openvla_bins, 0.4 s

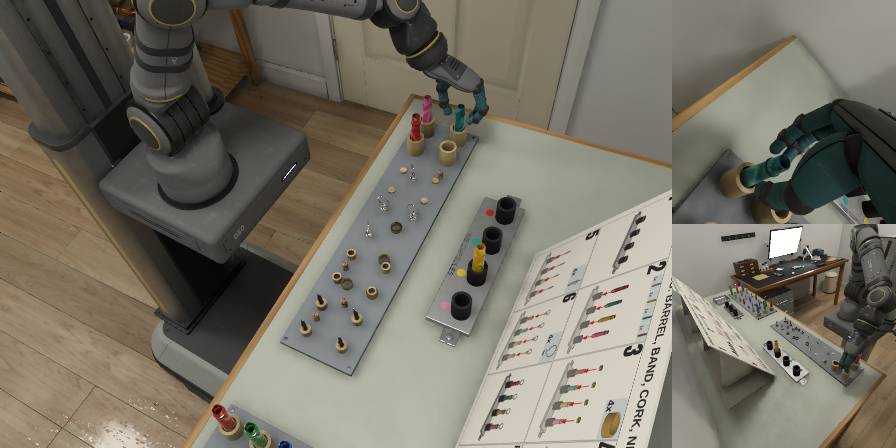R 201 -181 980, 11 58 80, 87 33 -36, 27, tips 13 20 104, 20 59 106, 6 59 105. Base. Camera 1636, -12 -58 -80

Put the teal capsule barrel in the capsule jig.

128 129 129 128 128 128 73 128 131 128 128 124 128 128 126 128 128 128 128
